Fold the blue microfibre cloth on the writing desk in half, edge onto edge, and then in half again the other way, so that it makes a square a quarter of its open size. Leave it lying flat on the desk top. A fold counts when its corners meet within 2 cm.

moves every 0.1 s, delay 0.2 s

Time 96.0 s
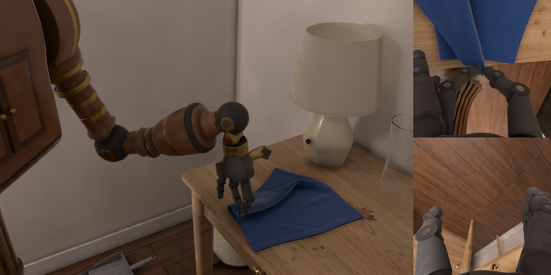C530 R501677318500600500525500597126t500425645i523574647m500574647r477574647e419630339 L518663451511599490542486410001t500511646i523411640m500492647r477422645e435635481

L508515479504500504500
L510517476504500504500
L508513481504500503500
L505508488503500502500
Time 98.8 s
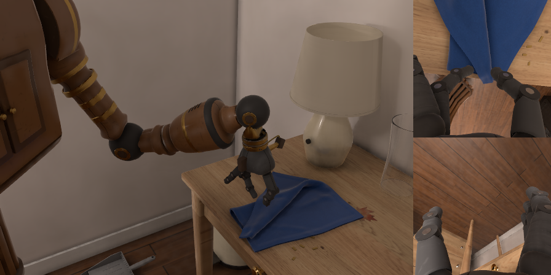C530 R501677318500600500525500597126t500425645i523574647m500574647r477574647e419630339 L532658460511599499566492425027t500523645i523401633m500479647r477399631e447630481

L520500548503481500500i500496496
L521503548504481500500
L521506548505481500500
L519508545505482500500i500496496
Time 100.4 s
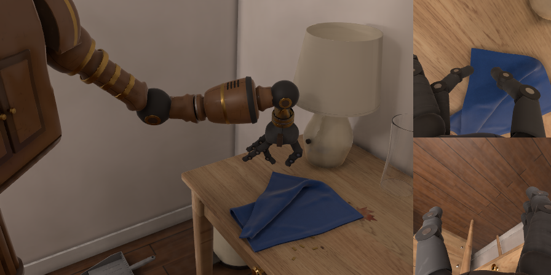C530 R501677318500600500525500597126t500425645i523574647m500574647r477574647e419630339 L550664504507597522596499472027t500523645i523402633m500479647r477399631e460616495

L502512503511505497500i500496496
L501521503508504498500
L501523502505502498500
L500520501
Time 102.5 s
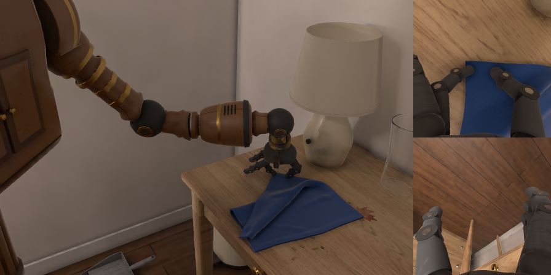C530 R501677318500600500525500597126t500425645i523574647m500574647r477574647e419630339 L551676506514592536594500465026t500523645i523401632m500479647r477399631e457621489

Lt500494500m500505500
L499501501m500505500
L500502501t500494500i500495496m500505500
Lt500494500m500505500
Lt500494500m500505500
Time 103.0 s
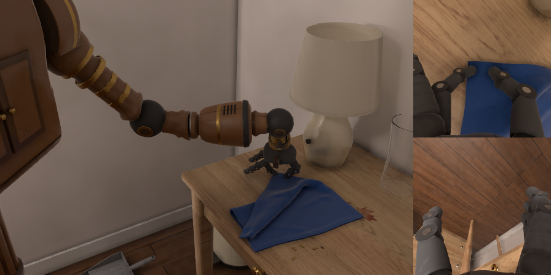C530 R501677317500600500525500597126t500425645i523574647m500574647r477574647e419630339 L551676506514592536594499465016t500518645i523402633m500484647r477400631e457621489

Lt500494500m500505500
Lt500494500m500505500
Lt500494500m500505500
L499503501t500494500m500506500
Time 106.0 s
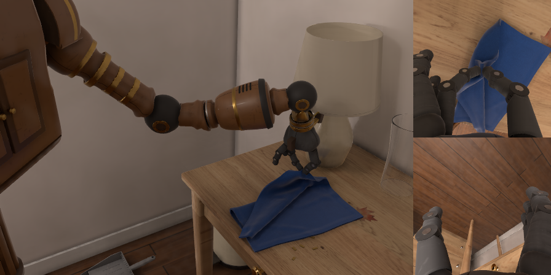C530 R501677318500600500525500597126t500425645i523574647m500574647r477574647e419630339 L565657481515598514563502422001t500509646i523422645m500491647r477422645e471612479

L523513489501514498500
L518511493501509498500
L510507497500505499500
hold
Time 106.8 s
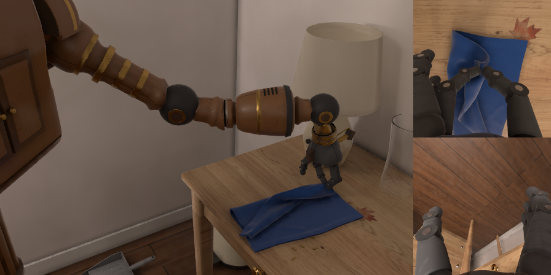C530 R501677318500600500525500597126t500425645i523574647m500574647r477574647e419630339 L577663475519598510543501410000t500509646i523422645m500491647r477422645e480604472

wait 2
L505503496501500497500
L512508492501500494500
L517511488502500491500
L520512487503500489500
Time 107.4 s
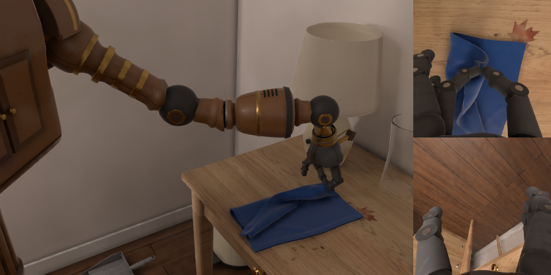C530 R501677318500600500525500597126t500425645i523574647m500574647r477574647e419630339 L579665474524597511543500410000t500509646i523422645m500491647r477422645e480603470

L520512487502500489500
L519511488502501490500
L514509491502501492500
L510506492501500494500
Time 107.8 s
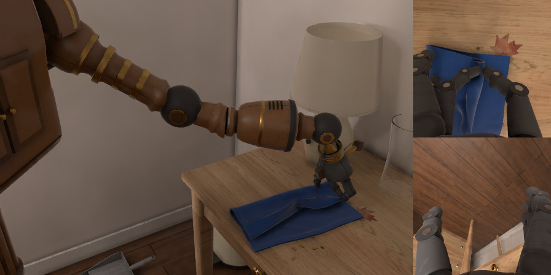C530 R501677318500600500525500597126t500425645i523574647m500574647r477574647e419630339 L588670469538591515542497409000t500509646i523422645m500491647r477422645e482601465

L505503496
hold
hold
hold
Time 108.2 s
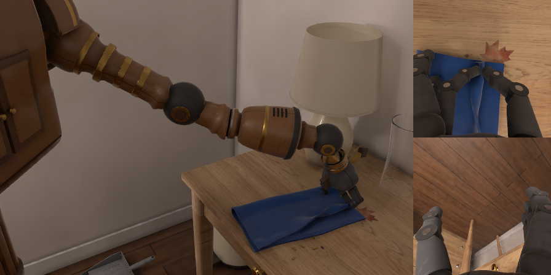C530 R501677318500600500525500597126t500425645i523574647m500574647r477574647e419630339 L591672467542589516542496409000t500509646i523422645m500491647r477422645e484598463

hold
Lt500491495i500497499m500514493r500497498
Lt500506499i500488494m500498498r500487493
Lt500521499i500481488m500481499r500483490
Lt500525500i500483488m500476500r500483489
Lt500521500i500487491m500479501r500487491
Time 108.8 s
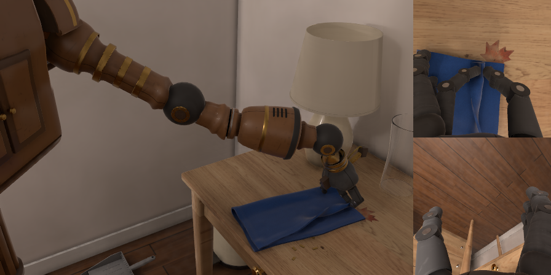C530 R501677318500600500525500597126t500425645i523574647m500574647r477574647e419630339 L591672467542589516542496409010t500515645i523412640m500487646r477411640e483599463

Lt500511499m500489500r500491493
Li500496496m500496500
Lt500502500m500499500
L496492498498500504500t500501500
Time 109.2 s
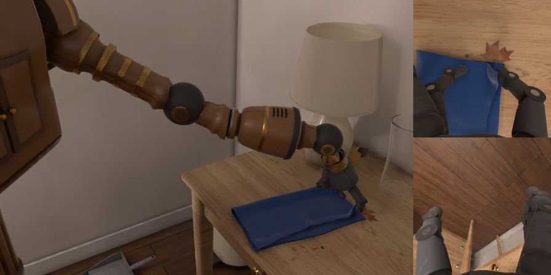C530 R501677318500600500525500597126t500425645i523574647m500574647r477574647e419630339 L591672467542589516542496409049t500534645i523399630m500467647r477398630e483599463

L491480495495501510500i500499499
L484473492494505515500i500499500
L476473491496511519500
L474478493500519517500
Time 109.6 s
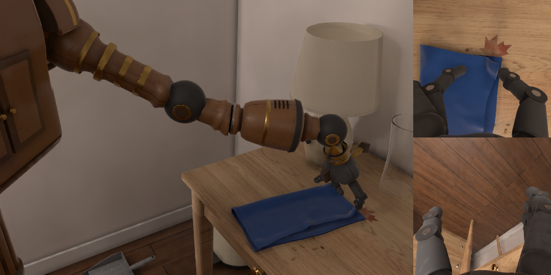C530 R501677318500600500525500597126t500425645i523574647m500574647r477574647e419630339 L587665464531595509540496408050t500535645i523397629m500467647r477397629e484597464

L478486495502526512500
L482493497503530508500
L485495499503531506500
L484496499503531506500
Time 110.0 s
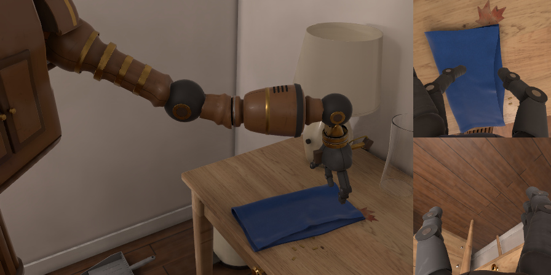C530 R501677318500600500525500597126t500425645i523574647m500574647r477574647e419630339 L577658462515599504505503400050t500535645i523397629m500467647r477397629e483599465

L482498498503530505500
L481500497502530505500
L480502497501531505500
L480504497501531505500
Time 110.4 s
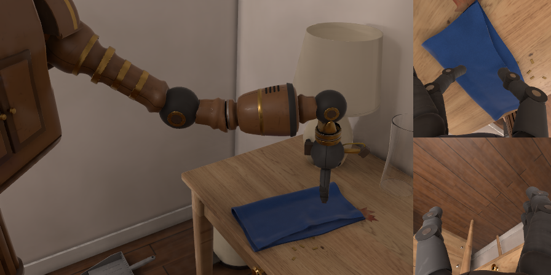C530 R501677318500600500525500597126t500425645i523574647m500574647r477574647e419630339 L570658461508600503459506409050t500535645i523397629m500467647r477397629e479604467

L480507497501530505500
L481508497500529504500
L482509497499527503500
L485508498499521502500
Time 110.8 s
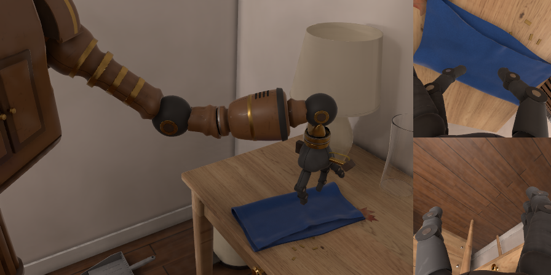C530 R501677318500600500525500597126t500425645i523574647m500574647r477574647e419630339 L561660459503600501422503437050t500535645i523397629m500467647r477397629e474611468

L489507499500516502500
L494505500500510501500
hold
L499500500
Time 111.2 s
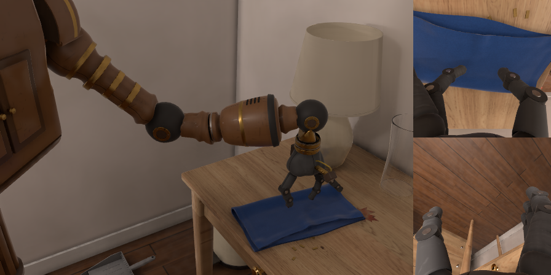C530 R501677318500600500525500597126t500425645i523574647m500574647r477574647e419630339 L556664458500600500409500459050t500535645i523397629m500467647r477397629e471614469

hold
hold
L501506501500501500500
L503517504499503500500
L502522504
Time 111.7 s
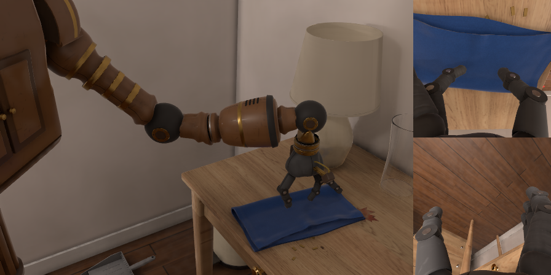C530 R501677318500600500525500597126t500425645i523574647m500574647r477574647e419630339 L556665459500600500408500460050t500535645i523397629m500467647r477397629e471614469

L501520503
L500513500
L500505500
hold
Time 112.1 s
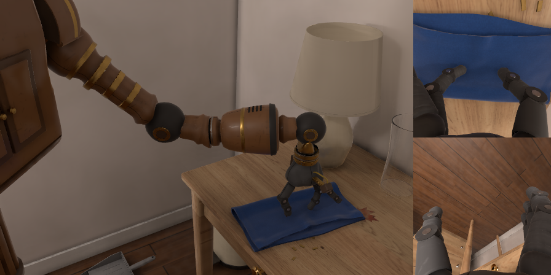C530 R501677318500600500525500597126t500425645i523574647m500574647r477574647e419630339 L557673460500600499407500462050t500535645i523397629m500467647r477397629e471614469

hold
hold
L499501500
L499503500
L500505499
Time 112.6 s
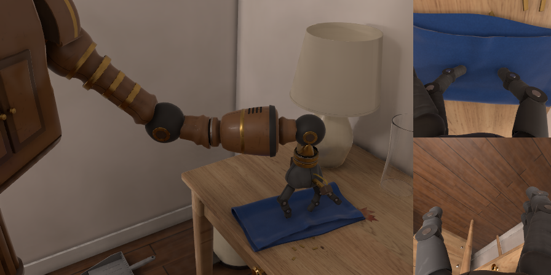C530 R501677318500600500525500597126t500425645i523574647m500574647r477574647e419630339 L557674460500600499407500462050t500535645i523397629m500467647r477397629e471614469

L500505499
L500505500
L500505500
L500500500
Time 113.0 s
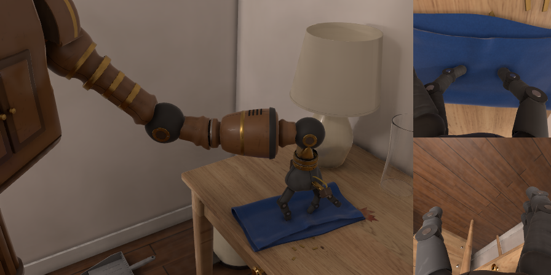C530 R501677318500600500525500597126t500425645i523574647m500574647r477574647e419630339 L557676460501600499407500462050t500535645i523397629m500467646r477397629e471614469

hold
hold
hold
hold
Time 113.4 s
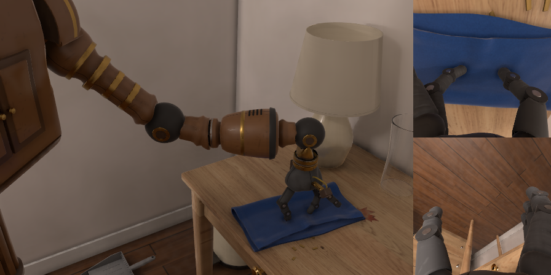C530 R501677318500600500525500597126t500425645i523574647m500574647r477574647e419630339 L557676460500600499407500462050t500535645i523397629m500467646r477397629e471614469

Lt500499500
Lm500501500
Lt500495500m500505500
L499501500
Lt500495500m500505500
L499502500t500495500m500505500
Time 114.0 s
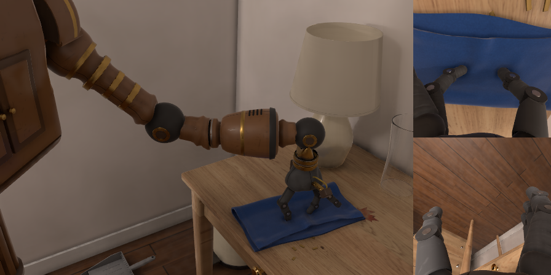C530 R501677318500600500525500597126t500425645i523574647m500574647r477574647e419630339 L557676460501600499407500462045t500533645i523397629m500470646r477397629e471614469

Lt500495500m500505500
Lt500495500m500505500
L500502500t500495500m500505500
Lt500495500m500505500
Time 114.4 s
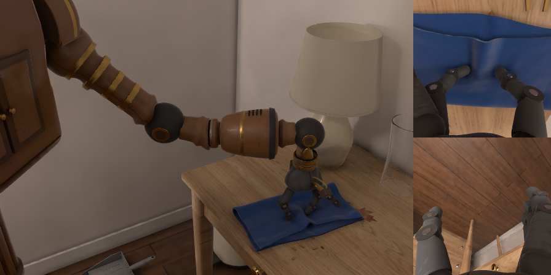C530 R501677318500600500525500597126t500425645i523574647m500574647r477574647e419630339 L557676460501600499407500462037t500529645i523397629m500474647r477397629e471614469

Lt500495500m500505500
Lt500495500m500505500
Lt500495500m500505500
Lt500495500m500505500
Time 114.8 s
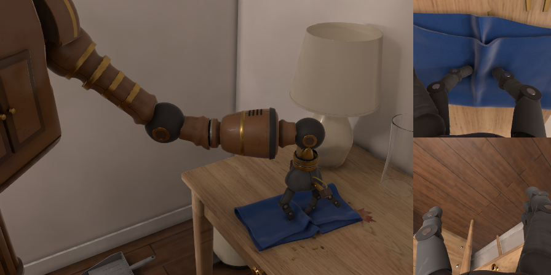C530 R501677318500600500525500597126t500425645i523574647m500574647r477574647e419630339 L557676460501600499407500462029t500525645i523397629m500478647r477397629e471614469

Lt500495500m500505500
Lt500494500m500505500
Lt500494500m500505500
Lt500494500m500506500
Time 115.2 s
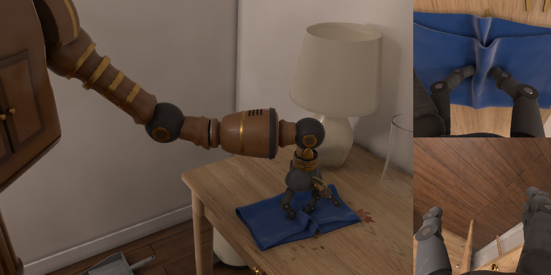C530 R501677318500600500525500597126t500425645i523574647m500574647r477574647e419630339 L557676460501600499407500462021t500521645i523397629m500482647r477397629e471614469

Lt500494500m500506500
Lt500494500m500506500
Lt500494500m500506500
Lt500494499m500507499
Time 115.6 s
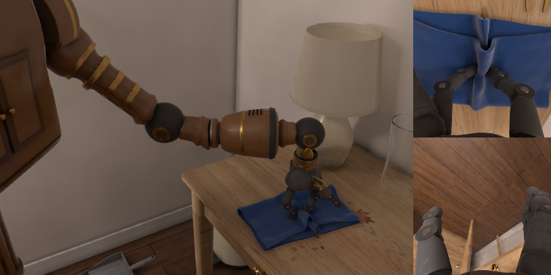C530 R501677318500600500525500597126t500425645i523574647m500574647r477574647e419630339 L557675460501600499407500462011t500515645i523397629m500486647r477397629e471614469

Lt500498499m500503499
L499502501t500492497i500502502m500512495r500501501
Lt500487494i500505504m500520491r500504504
Lt500483492i500506505m500525487r500508506
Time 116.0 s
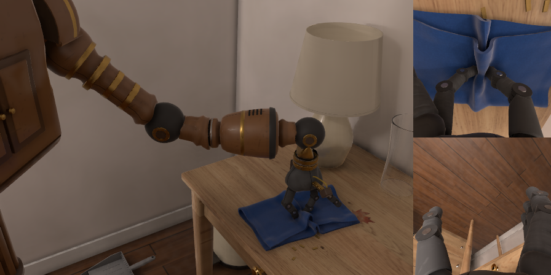C530 R501677318500600500525500597126t500425645i523574647m500574647r477574647e419630339 L557675460501600499407500462008t500513645i523398629m500488647r477398629e471614469

L499502500i500506505m500524488r500507506
Li500506505r500506505
Li500506505r500507505
L500503500i500507505
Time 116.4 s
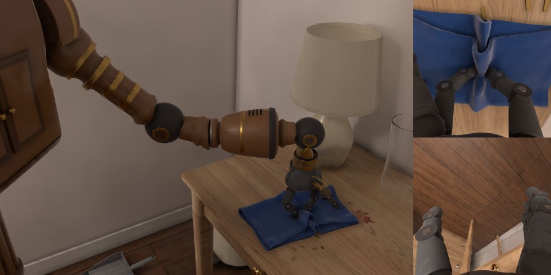C530 R501677318500600500525500597126t500425645i523574647m500574647r477574647e419630339 L557675460501600499407500462005t500512645i523404635m500490646r477405636e471614469

hold
Lr500504503
Li500502501r500505503
Li500502501r500503502
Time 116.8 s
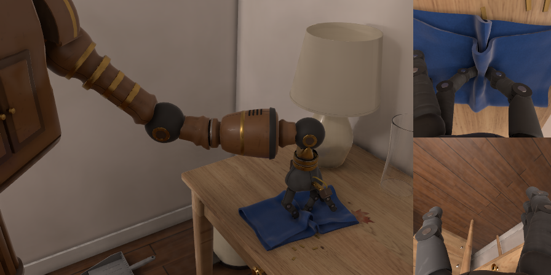C530 R501677318500600500525500597126t500425645i523574647m500574647r477574647e419630339 L557676460501600499407500462005t500512645i523411640m500490646r477411640e471614469

L499502500i500502501r500500499
L498496500499500499500i500503502r500500499
L498486500i500504502r500502501
L495473498498500498500i500503501r500505503
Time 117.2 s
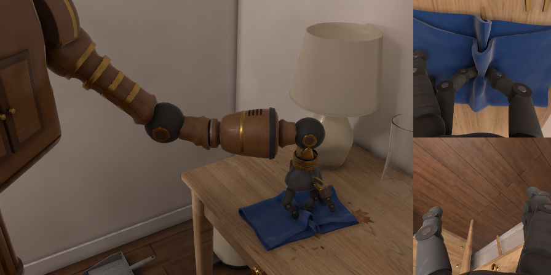C530 R501677318500600500525500597126t500425645i523574647m500574647r477574647e419630339 L557675460501600498408501462005t500512645i523414641m500490646r477415642e470615469

L492461496497499496500r500506503
L491467497497499497500i500503501r500503501
L495485498i500504502r500502501
Li500505502r500502501
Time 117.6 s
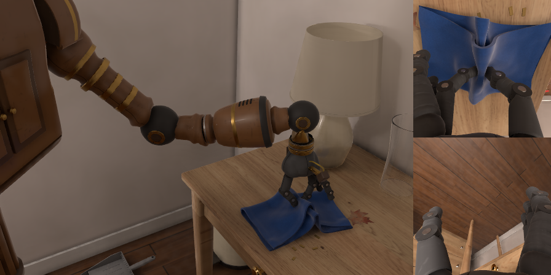C530 R501677318500600500525500597126t500425645i523574647m500574647r477574647e419630339 L554661458506600495408504461004t500512645i523418643m500490646r477420644e467618473

L501500500
hold
hold
hold
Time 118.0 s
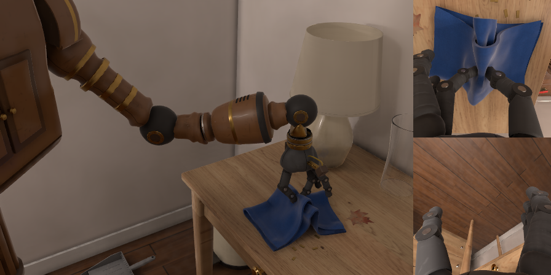C530 R501677318500600500525500597126t500425645i523574647m500574647r477574647e419630339 L554661458505600495408503461004t500512645i523423645m500490646r477422645e467618473

hold
hold
L491483496497499497500
L481466491494498494500
L473462487493498493500
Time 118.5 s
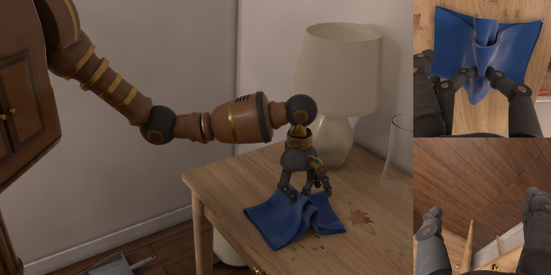C530 R501677318500600500525500597126t500425645i523574647m500574647r477574647e419630339 L553660458506600494408503461004t500512645i523423645m500490646r477422645e465619474

L469466484492497493500
L466473482492497493500
L463478480492497494500
L460485478493497495500
